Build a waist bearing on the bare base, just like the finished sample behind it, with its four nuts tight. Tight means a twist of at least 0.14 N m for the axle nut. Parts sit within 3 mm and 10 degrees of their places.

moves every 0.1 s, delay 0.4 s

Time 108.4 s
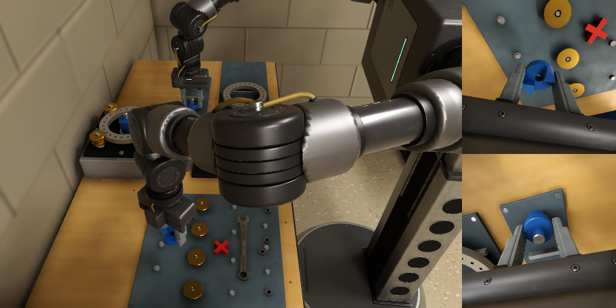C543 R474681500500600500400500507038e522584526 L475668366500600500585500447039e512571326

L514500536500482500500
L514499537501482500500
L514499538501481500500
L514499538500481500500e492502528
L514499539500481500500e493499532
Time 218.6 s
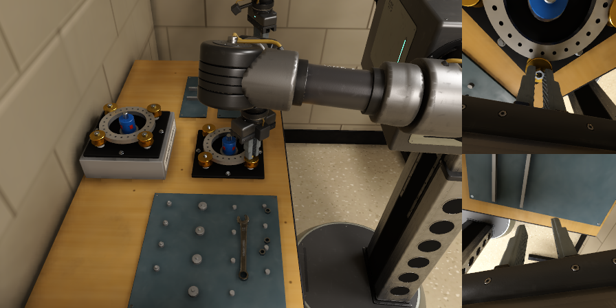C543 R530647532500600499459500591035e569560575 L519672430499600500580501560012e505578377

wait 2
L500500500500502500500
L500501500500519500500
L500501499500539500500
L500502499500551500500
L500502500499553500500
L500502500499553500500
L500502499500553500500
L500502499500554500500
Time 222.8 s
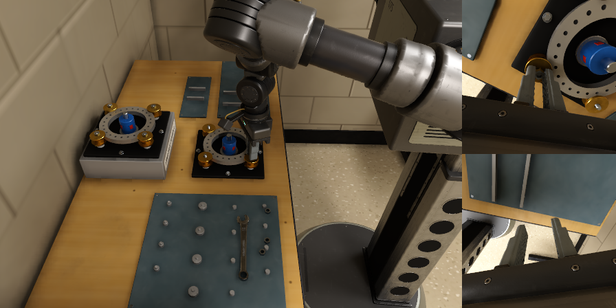C543 R530647532500600499459500591035e569560575 L519672430499600500468500595012e509559387

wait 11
L500500500500500500514
L500500500500500500509
hold
hold
hold
hold
hold
hold
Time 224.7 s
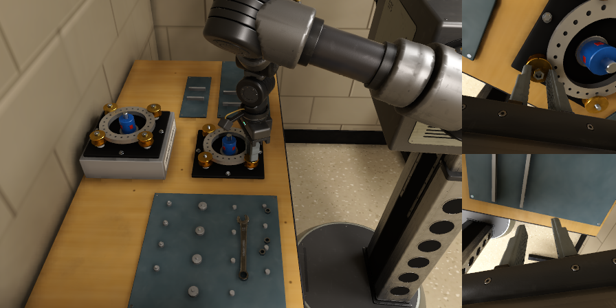C543 R530647532500600499459500591035e569560575 L519672430499600500468500595021e509559387

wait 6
L500500500500493500500
L500500500500481500500
L500500500500471500500
L500500499500468500500
L500500499500468500500
L500500499500468500500
L501500500501468500500
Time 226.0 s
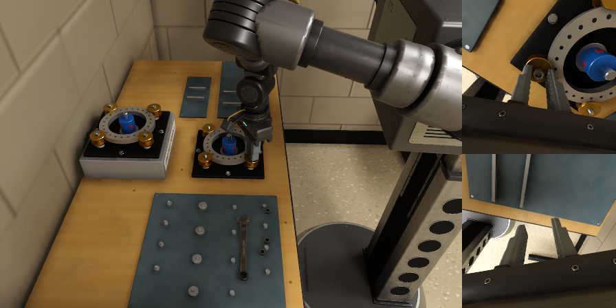C543 R530647532500600499459500591035e569560575 L519672431499600500447500585021e509561387

L500500500500468500500
L500500500500468500500
L500500500500468500500
L501500500500468500500
L500500500500468501500
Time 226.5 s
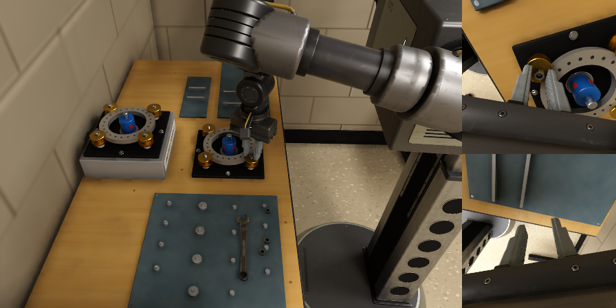C543 R530647532500600499459500591035e569560575 L519672430500600500409500542021e507564384

L500500500500468501500
L500500500500468500500
L500500500500468500500
L500500500500468500500
L501500500501468500500
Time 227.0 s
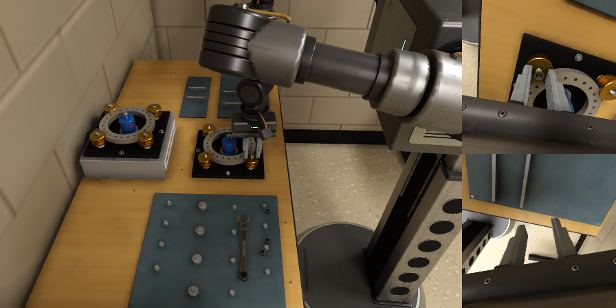C543 R530647532500600499459500591035e569560575 L519672430499600500401499484021e506568382

L501500499500468500500
L501500499500468500500
L500500500500468500500
L500500500500468500500
L500500500500468500500
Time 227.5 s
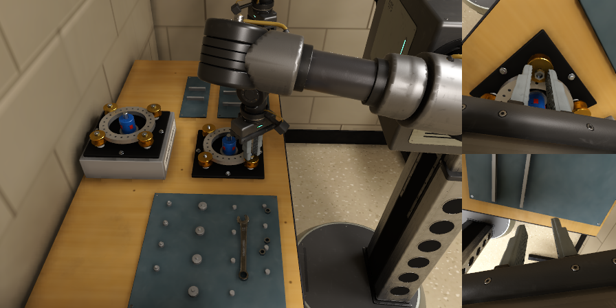C543 R530647532500600499459500591035e569560575 L519672430500600500426500433021e505571380

L500500500500468501500
L500500500500467501500
L500500500500467500500
L500500500500468500500
L499500500500468500500
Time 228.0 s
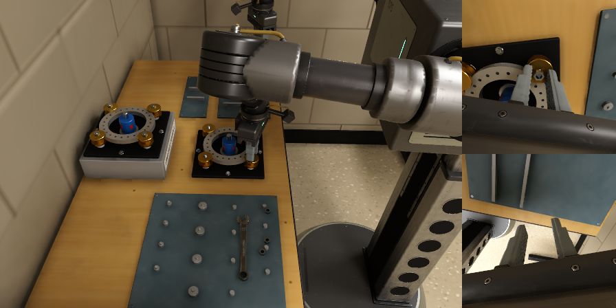C543 R530647532500600499459500591035e569560575 L519672430500600500475500403021e505575379

L500500500501475500500
L500500499501488500500
L500500499500497500500
hold
hold
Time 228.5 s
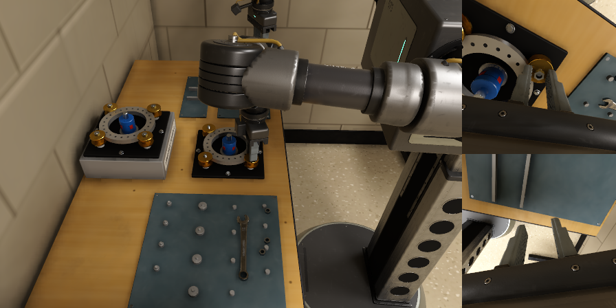C543 R530647532500600499459500591035e569560575 L519672430500600500529500404021e504578377

L501499501
hold
hold
hold
L500500500500500500496
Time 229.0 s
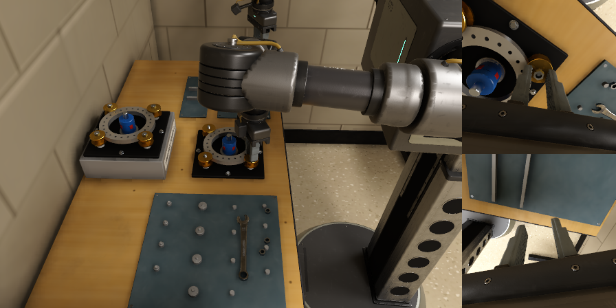C543 R530647532500600499459500591035e569560575 L519672430500600500532500405021e504578377

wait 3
L500500499500500500496
hold
L500500500500500500496
hold
hold
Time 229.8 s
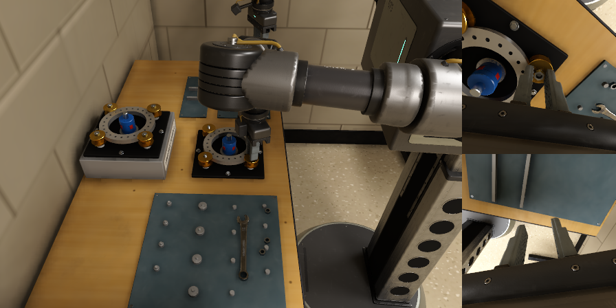C543 R530647532500600499459500591035e569560575 L519672430500600500532500405013e504578377

hold
hold
L500500500500500500505
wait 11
L500500500500503500500
L500500500500510500500
L500500500500515500500
L500500500500516500500
L500500500500516500500
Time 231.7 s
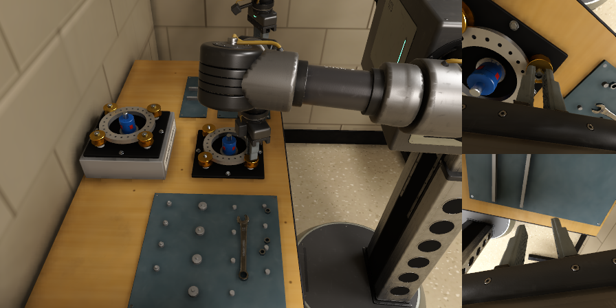C543 R530647532500600499459500591035e569560575 L519672430500600500531500405012e504578377

L500500500500516500500
L500500500500516500500
L500500500500516500500
L500500500500516500500
L500500500500516500500
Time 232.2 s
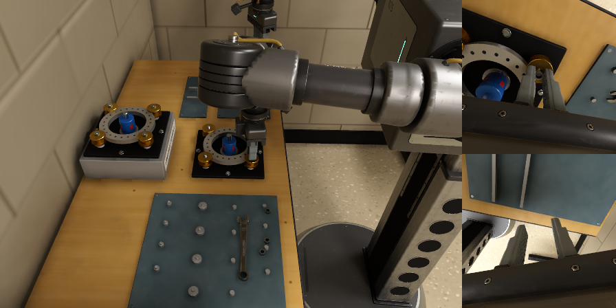C543 R530647532500600500459500591035e569560575 L519672430500600500503500400012e505577378

L500500500500516500500
L500500500500516500500
L500500500500516500500
L500500500500516500500
L500500500500515500500
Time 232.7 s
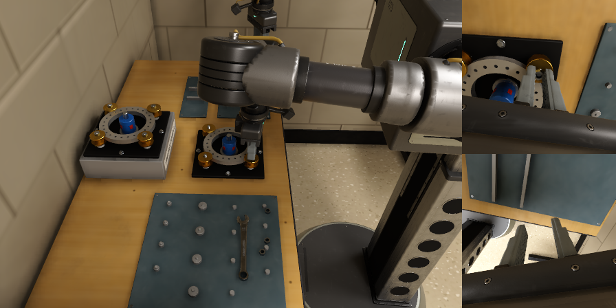C543 R530647532500600500459500591035e569560575 L519672430500600500474500403012e505576378

L500500500500515500500
L500500500500516500500
L500500500500516500500
L500500500500513500500
hold
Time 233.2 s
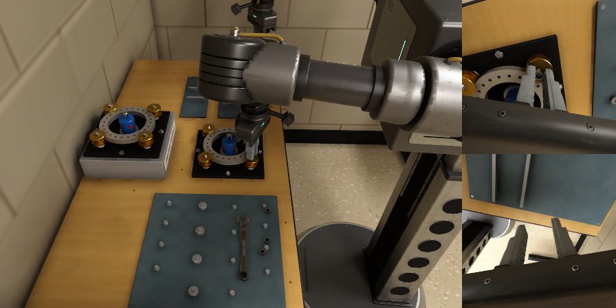C543 R530647532500600500459500591035e569560575 L519672430500600500448500414012e505575378

hold
hold
L500500500500508500500
L500500500500522500500
L500500500500533500500
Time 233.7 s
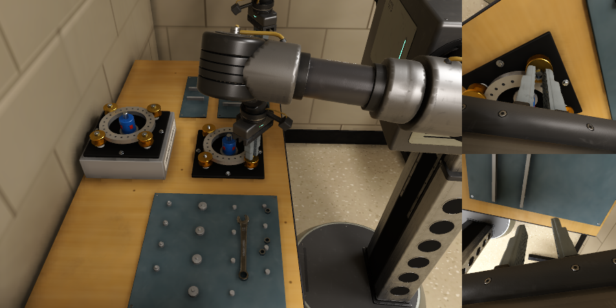C543 R530647532500600499459500591035e569560575 L519672430500600500434500425012e505574379

L500500500500537500500
L500500500500538500500
L500500500500538500500
L500500500500538500500
L500500500500537500500
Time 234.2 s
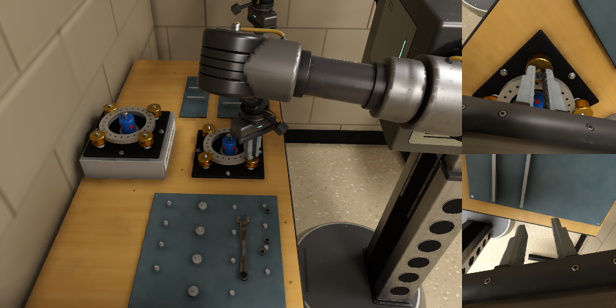C543 R530647532500600500459500591035e569560575 L519672430500600500410500457012e505573379

L500500500500538500500
L500500500500538500500
L500500500499538500500
L500500500499537500500
L500500500500537500500
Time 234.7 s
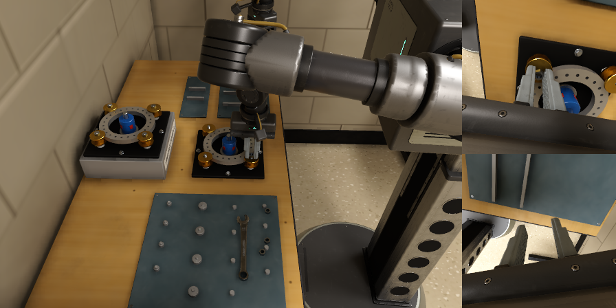C543 R530647532500600499459500591035e569560575 L519672430500600500403500523012e506570380

L500500500500538500500
L500500500500538500500
L500500500500538500500
L500500501500538500500
L500500501500537500500
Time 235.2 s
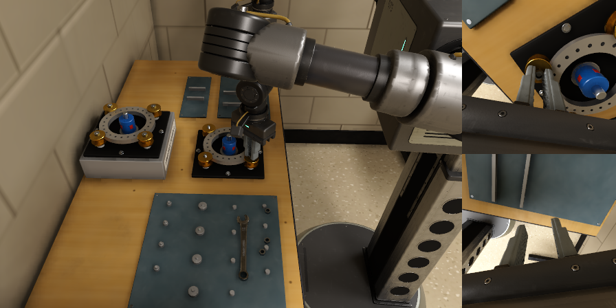C543 R530647532500600499459500591035e569560575 L519672430499600500439500579012e506567382

L500500500500529500500
L500500500500515500500
hold
hold
L500500500500500500514
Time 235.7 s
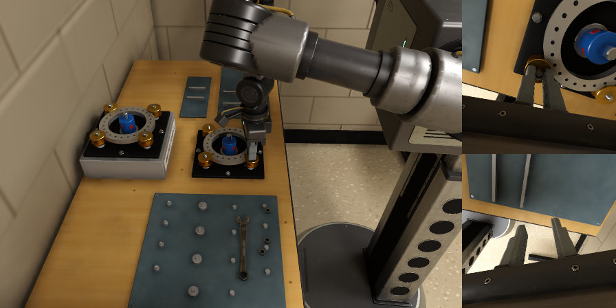C543 R530647532500600500459500591035e569560575 L519672430499600500498500600012e507565384

L500500500500500500509
hold
hold
hold
hold
